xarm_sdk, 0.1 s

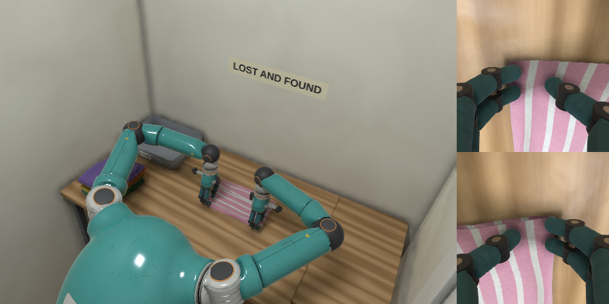R 494 -123 822, 0 0 -100, -100 -5 0, 24, tips 0 -21 146, 12 20 147, -12 20 147. L 483 103 821, 0 0 -100, 100 3 0, 23, tips 0 21 146, 12 -19 147, -12 -20 146. Base. Camera -332 -502 1885, 65 42 -63, 57 -82 4
right.set_servo_cartesian([494.3, -122.6, 822.3, 179.9, -0.2, -86.9])
right.set_gripper_position(159)
right.move_thumb(0.0, -21.0, 145.7)
right.move_index(11.5, 19.6, 146.5)
right.move_middle(-11.5, 19.7, 146.7)
left.set_servo_cartesian([483.0, 102.7, 821.5, -179.8, 0.1, 91.9])
left.set_gripper_position(156)
left.move_thumb(0.0, 20.7, 145.7)
left.move_index(11.5, -19.5, 146.8)
left.move_middle(-11.5, -19.8, 146.3)
base.move(0.0, 0.0, 0.0)

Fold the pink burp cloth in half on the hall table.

right.set_servo_cartesian([494.2, -122.7, 819.6, 179.9, -0.2, -86.9])
right.set_gripper_position(161)
right.move_thumb(0.0, -21.3, 145.8)
right.move_index(11.5, 20.4, 146.5)
right.move_middle(-11.5, 19.5, 146.7)
left.set_servo_cartesian([483.0, 102.7, 818.8, -179.8, 0.1, 91.9])
left.set_gripper_position(161)
left.move_thumb(0.0, 21.3, 146.0)
left.move_index(11.5, -20.5, 146.8)
left.move_middle(-11.5, -20.2, 146.4)
